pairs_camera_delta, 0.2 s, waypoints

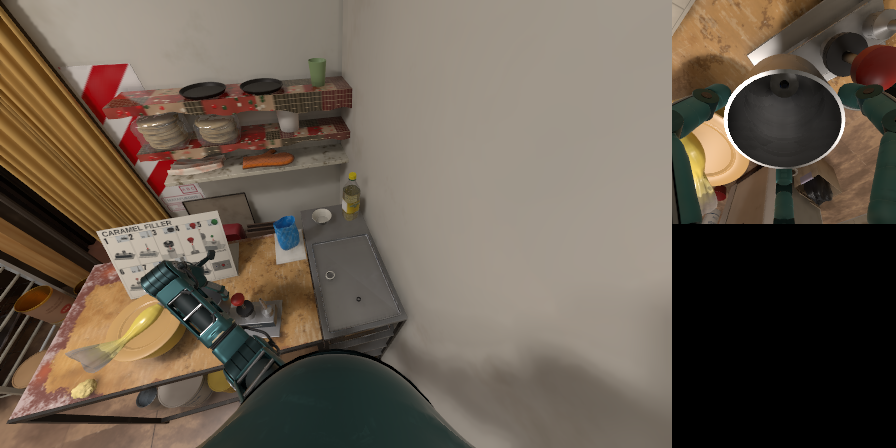R -410 231 697, 0 67 74, 55 62 -56, 107, tips 0 -61 153, 54 31 152, -54 31 152. Base. Head 0 48. Camera 1733, 0 -67 -74

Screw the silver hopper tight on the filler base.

position x=+0 y=+1 z=+0 rotation rx=+0.0 ry=+17.7 rz=+19.7 grip=-14 thumb thumb_x=+0 thumb_y=+3 thumb_z=+0 index index_x=-8 index_y=-5 index_z=+0 middle middle_x=+9 middle_y=-5 middle_z=+0 | base forward=+0 left=+0 turn_left=+0.0
